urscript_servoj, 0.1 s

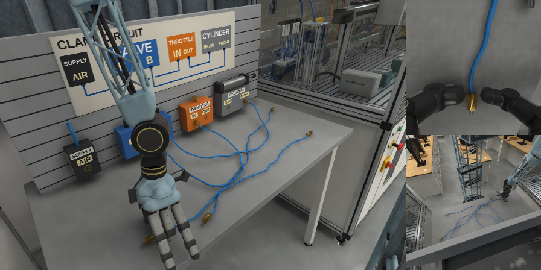R joints -15 90 2 107 -30 -19 -121, 436 175 13, -5 19 -98, -96 27 10, 19, tips 0 -23 158, 30 124 157, 0 19 160, -30 120 161. Torso joints 938. Base. Camera 60 429 555, 54 -67 -51, -80 -59 -6
servoj([-0.2600, 1.5643, 0.0365, 1.8692, -0.5193, -0.3320, -2.1041])
rq_move(224)
set_thumb([0.000, -0.023, 0.158])
set_index([0.030, 0.124, 0.157])
set_middle([0.000, 0.019, 0.160])
set_ring([-0.030, 0.120, 0.161])
set_torso([0.938])
set_base([0.000, 0.000, 0.0000])

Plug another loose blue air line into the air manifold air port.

servoj([-0.2651, 1.5812, 0.0321, 1.8547, -0.5172, -0.3443, -2.1037])
rq_move(226)
set_thumb([0.000, -0.022, 0.157])
set_index([0.030, 0.124, 0.156])
set_middle([0.000, 0.017, 0.159])
set_ring([-0.030, 0.125, 0.157])
set_base([0.000, 0.000, 0.0001])
